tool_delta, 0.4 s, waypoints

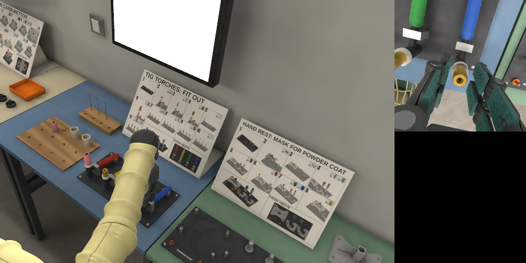R -88 909 728, -1 100 -1, 79 0 -62, 32. Base. Camera 1026, 6 64 76, 100 -10 0

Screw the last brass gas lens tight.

R500500500500501500492 B500500500
